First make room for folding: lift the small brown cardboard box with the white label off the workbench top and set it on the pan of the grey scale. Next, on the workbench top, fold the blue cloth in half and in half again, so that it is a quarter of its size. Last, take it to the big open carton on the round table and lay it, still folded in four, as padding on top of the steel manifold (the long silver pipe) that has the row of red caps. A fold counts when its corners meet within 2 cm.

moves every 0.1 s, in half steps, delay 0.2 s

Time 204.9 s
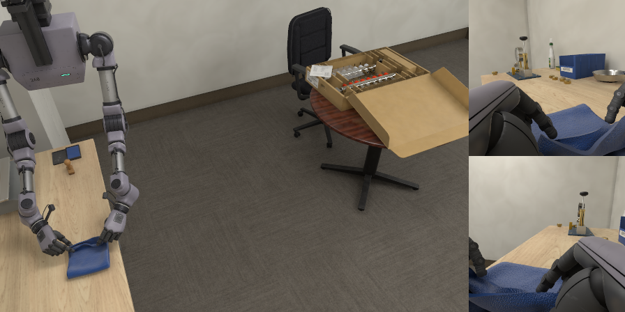C540 R324819492567574492526467409016t515523625i522566627m505543570r489541564l473538556e266749582 L354818499445575463483533593017t515477624i522434626m505457570r489459564l473462556e361749607

R499498503 L501498502m500500502
R493496511i500499500 L500496513
R488492521t500501500 L502490525
R476482531 L504482539
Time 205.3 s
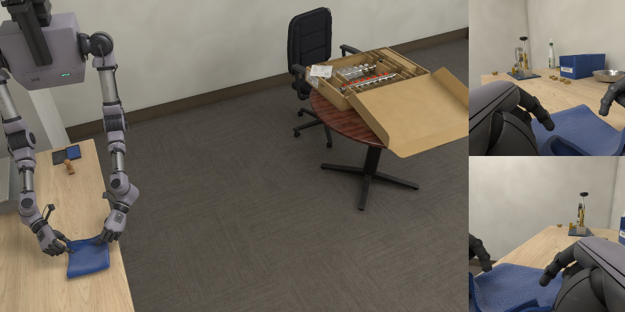C540 R324818492567574492526466410026t515518624i523575625m505544574r489540566l473537560e266749583 L354817500445575463483533593025t515481624i523426626m505456575r489460566l473463559e361750608

R466468532 L511470545
R451452524501500502500 L524454547
R441442513502502506500 L533440548503498501500
R436448496505508515500 L536436551506496500500
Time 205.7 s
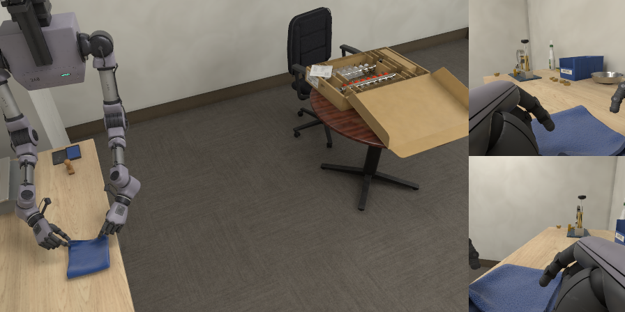C540 R319813498567574492526467409025t515519624i523574625m505544574r489540566l473537560e264752593 L356813508446575463483533593025t515481624i523426626m505456575r489460566l473463559e358753617

R432462480508514525500 L532438559511494501500
R438476470510518530500 L528444565517494501500
R440484465511518532500 L526446567519492500500
R444490466511518532500 L524448568521490499500
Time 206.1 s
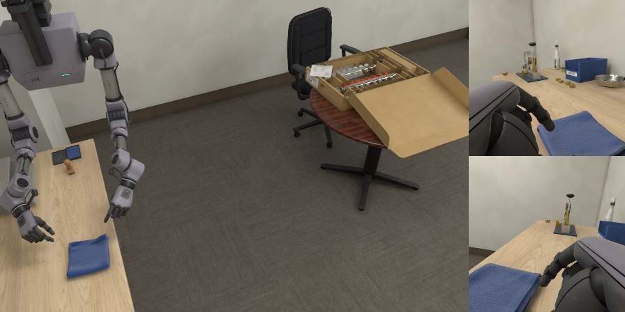C540 R305804496557582492524474407025t515519624i523574625m505544574r489540566l473537560e260754601 L363800519447577466480528594025t515481624i523426626m505456575r489460566l473463559e358755631

R444490466509516535500 L523450568521490499500
R446492465509516535500 L523450568521490499500
R446492463509518535500 L523448570521492499500
R446492465511518534500 L523448568520492502500
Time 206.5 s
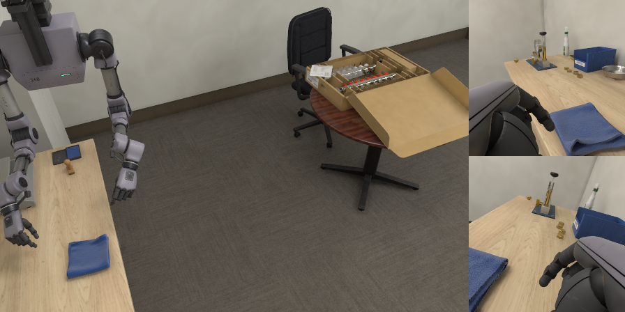C540 R292802490536593493517486403025t515519624i523574625m505544574r489540566l473537560e262754598 L368789533449582474473514595025t515481624i523426626m505456575r489460566l473463559e357755644

R446490463511518534500 L525448570521490501500
R446492465511516534500 L523450570521490499500
R449494466509516533500 L522454566521492499500
R467496477506510523500 L514470542
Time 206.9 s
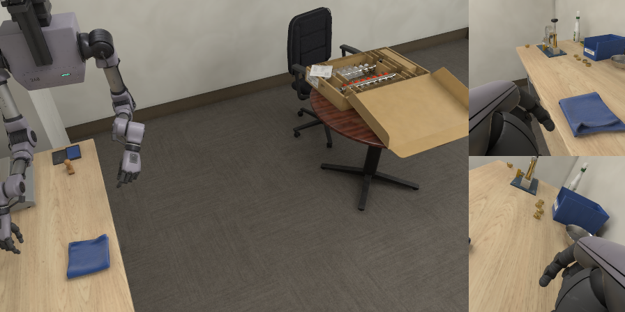C540 R280800483513599497507496400025t515519624i523574625m505544574r489540566l473537560e263752590 L373778548451585482466501594025t515481624i523426626m505456575r489460566l473463559e360754654

hold
hold
L500502500
hold
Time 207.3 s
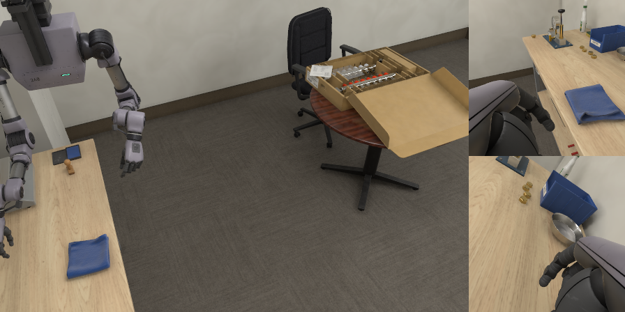C540 R274800479500600500501500400025t515519624i523574625m505544574r489540566l473537560e264750584 L375773556452586486464494593025t515481624i523426626m505456575r489460566l473463559e366753660

R500500500
hold
R513504506500498494500 L493510485498502501500
R537510517501492483500 L482528459494504500500
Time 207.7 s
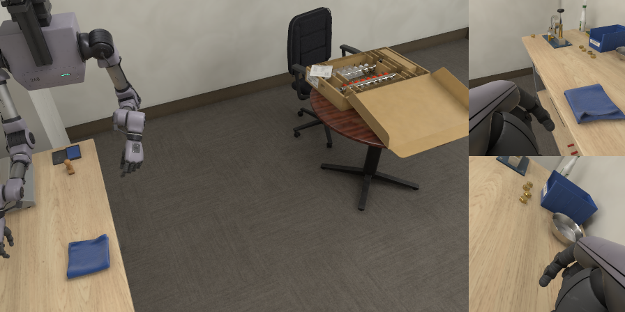C540 R274800479500600500501500400025t515519624i523574625m505544574r489540566l473537560e265749584 L375773556451586487464494593025t515481624i523426626m505456575r489460566l473463559e366753660

R554514524501488477500 L471540438488506502500
R561514526499486473500 L469546430486508502500
R564514527499486473500 L471546432485508501500
R564514527499488473500 L471546432485506501500
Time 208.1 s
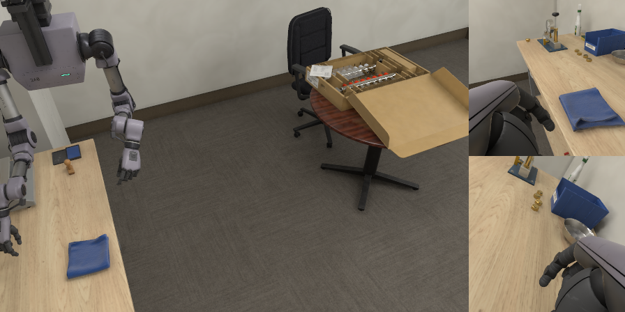C540 R282801483512599500507500400025t515519624i523574625m505544574r489540566l473537560e265750586 L371779547450585484467499594025t515481624i523426626m505456575r489460566l473463559e360754654

R561514526499488473500 L469546432486506502500
R562516528501486472500 L469546432486506502500
R562514528501486472500 L470546434485506501500
R561514526499486471500 L469546432485508501500
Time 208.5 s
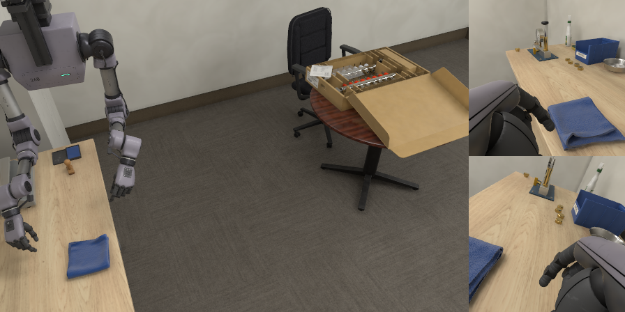C540 R296804488530595502516497401025t515519624i523574625m505544574r489540566l473537560e267751591 L365789533448583479472507596025t515481624i523426626m505456575r489460566l473463559e354755643

R561516526499488471500 L471546432485508501500
R561516526501488472500 L471546432485506501500
R562518528501486472500 L469548432485506501500
R561520526499486473500 L472548433488506502500
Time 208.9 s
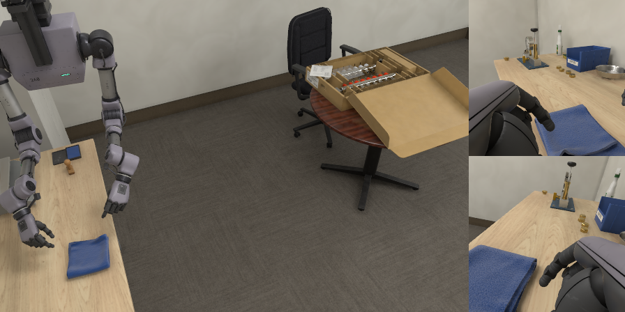C540 R310807494548588505524493403025t515519624i523574625m505544574r489540566l473537560e268751593 L359798519446580474478517596025t515481624i523426626m505456575r489460566l473463559e352755631

R551534521501490477500 L477556442490506501500
R538552513501494483500 L484568457492504501500
R518556503499496492500 L494566477
R509546495 L504554486
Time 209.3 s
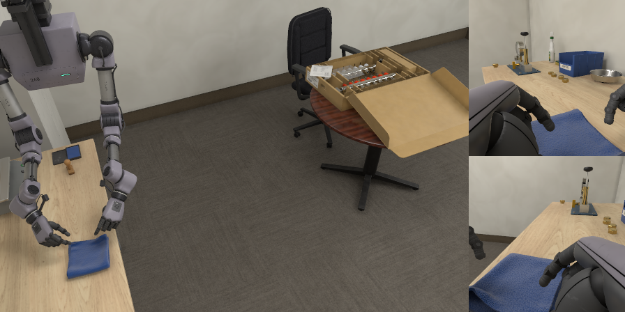C540 R322812499561578510530489405025t515519624i523574625m505544574r489540566l473537560e269751592 L353809506443577470482524595025t515481624i523426626m505456575r489460566l473463559e354753618

R504532488 L506536487
R504522488 L506522487
R501516491 L504514492
L503506497
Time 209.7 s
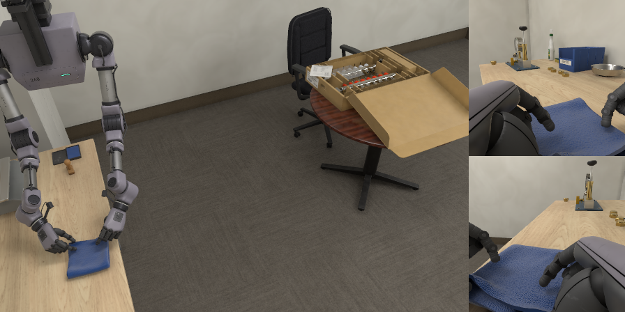C540 R324821498563577511531487406025t515519624i523574625m505544574r489540566l473537560e269749585 L353819502443576469482525595025t515481624i523426626m505456575r489460566l473463559e358750609

R500502500
hold
hold
R500502500t500503500i500497500 L500502500t500497500i500504500
Rt500505500i500496500 Lt500495500i500505500
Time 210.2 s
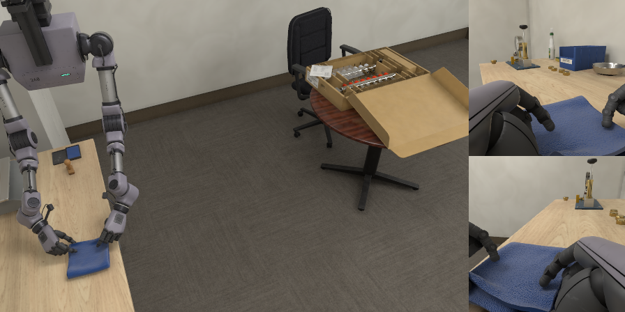C540 R324822497563577511531488406025t515519624i523574625m505544574r489540566l473537560e269748582 L353820501444576469482525595025t515481624i523426626m505456575r489460566l473463559e360749607

R500502500i500496500 L501502497i500505500
Rt500504500i500496500 Lt500496500i500505500
Rt500504500i500496500 Lt500496500i500505500
Rt500504500i500496500 Lt500496500i500505500
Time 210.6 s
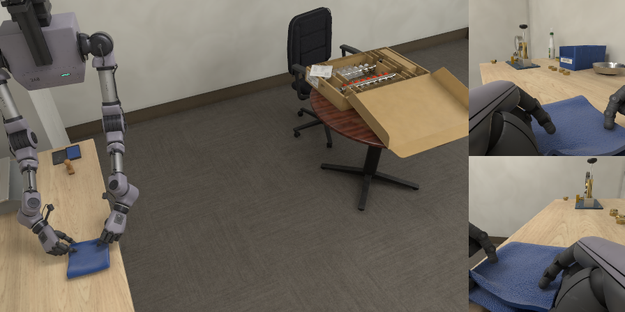C540 R324823497563577511531488406019t515523624i523570625m505544574r489540566l473537560e269748581 L353820501444577469482525595018t515477624i522431626m505456575r489460566l473463559e360749607

Rt500504500i500496500 Lt500496500i500505500
Rt500505500i500496500 Lt500496500i500505500
Rt500505500i500496500 Lt500496500i500505500
Rt500505500i500496500 Lt500496500i500505500
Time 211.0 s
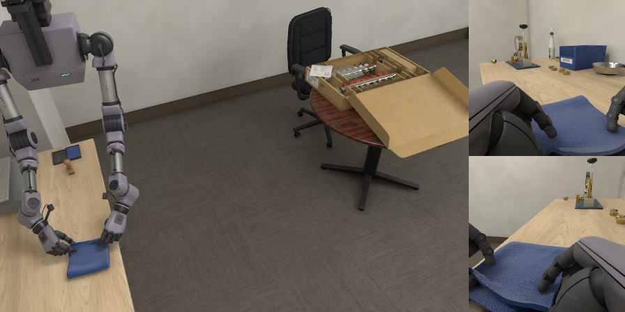C540 R324823497563577511531488406012t515528625i522566625m505544574r489540566l473537560e269748581 L354820501444577469482525595010t515472624i522438626m505456575r489460566l473463559e360749606

Rt500505500i500495500 Lt500496500i500506500
Rt500505500i500495500 Lt500496500i500506500
Rt500505500i500495500 Lt499496500i499506500
Rt500505500i500495500 Lt499495500i499506499
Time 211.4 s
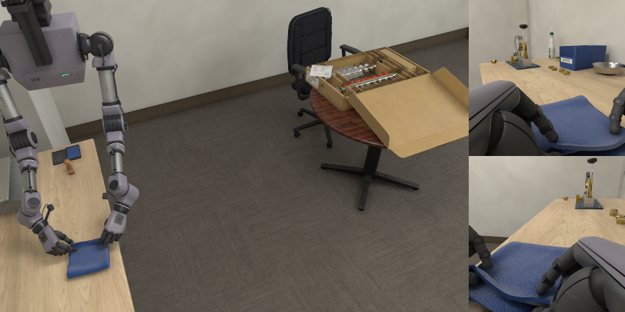C540 R324823497563577511531488406004t515533625i522561626m505544574r489540566l473537560e269748581 L354820501444577469482525595002t515468624i521444626m505456575r489460566l473463559e360749606

Rt500506500i500495500 Lt500495500i500507498
Rt500506500i500494500 Lt500495500
Rt500507499i500494499 Lt500494500
Rt500508499i499493498 Lt501493499
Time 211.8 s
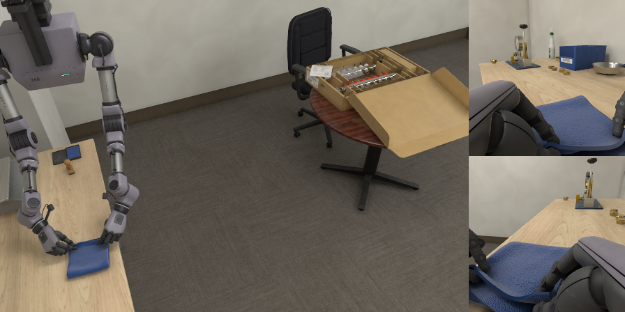C540 R324823497563577511531488406000t515538625i521556626m505544574r489540566l473537560e269748581 L354820501444577469482525595000t515464625i521449626m505456575r489460566l473463559e360749606

Rt500507499i499492498 Lt501494498m500500499
Rt500506498i499494498 Lt501489497i499510497m500500498r500500498l500499499
Rt501511496i499487496m500500498r500500498l500500498 Lt502485495i499514495m500500497r500500497l500500497
Rt502517494i499484494m500500497r500500497 Lm500500497
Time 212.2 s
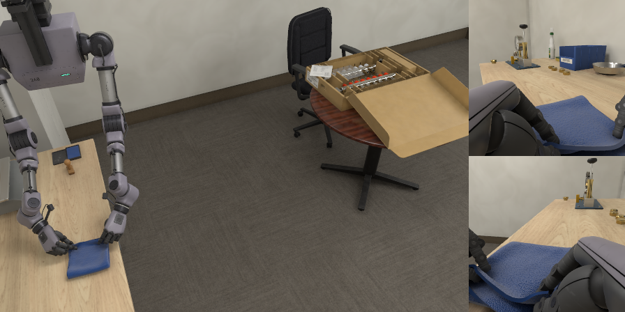C540 R324823497563577511531488406000t515540626i521554627m505544574r489540566l473537560e269748581 L353820501444577469482525595000t514463625i521448626m505456574r489460566l473463559e360749606

Rt502519494i499485494m500500497l500500497 Lm500500497r500500497l500500498
Rm500500497r500500497 Li499514495m500500497r500500497l500500498
Rm500500497r500500497l500500498 Lt502484495m500500497l500500498
Rm500500497l500500498 Li499514494m500500497r500500497l500500498
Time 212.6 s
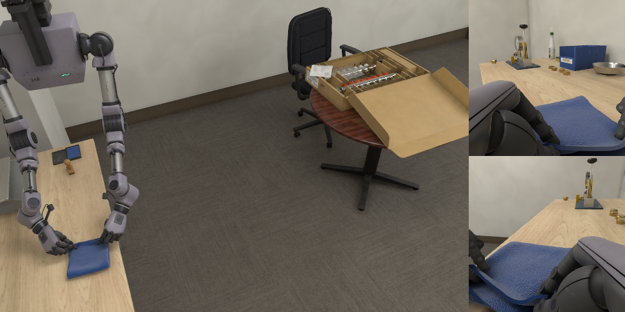C540 R324823497563577511531488406000t515539626i521552626m505544571r489540563l473537557e269748581 L353820501444577469482525595000t514463625i521450626m505456570r489460563l473462556e360749606

Rm500500497r500500497l500500498 Lm500500497l500499498
R499496503m500500497l500500498 L499498503t503482494i499514494m500500497r500499497l500499498
R496490506m500500497r500501497l500501498 L497494505m500500497l500499498
R493488511m500500497l500501498 L497494509m500500497r500499498l500499498
